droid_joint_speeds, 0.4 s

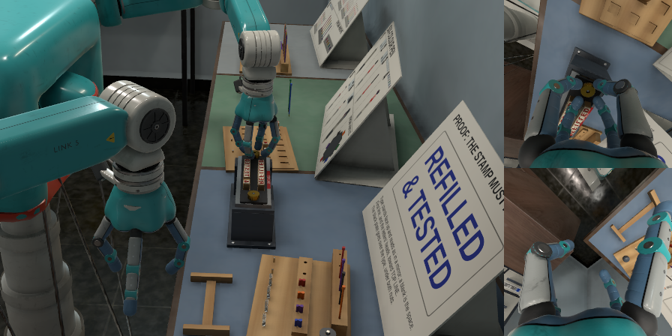R joints 67 93 -55 128 103 -89 47, 343 -360 179, 0 0 -100, 100 8 0, 57, tips 0 -35 123, 96 0 109, 0 35 123, -95 0 110. L joints 94 44 -87 99 -82 77 147, 452 121 112, 0 0 -100, 27 96 0, 26, tips 0 20 123, 20 0 123, 0 -20 123, -20 0 124. Torso joints 450. Base. Camera 516 -965 678, -5 87 -49, 100 9 5

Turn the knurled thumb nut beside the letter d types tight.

[0.00, 0.00, 0.00, 0.00, 0.00, 0.00, 0.00, 0.55, 0.000, 0.000, 0.000, 0.000, 0.000, 0.000, 0.000, 0.000, 0.000, 0.000, 0.000, 0.000, 0.00, -0.01, -0.04, -0.01, -0.01, -0.03, 0.83, 0.79, 0.000, 0.000, 0.000, 0.000, 0.000, 0.000, 0.000, 0.000, 0.000, 0.000, 0.000, 0.000, 0.000, 0.000, 0.000, 0.000]
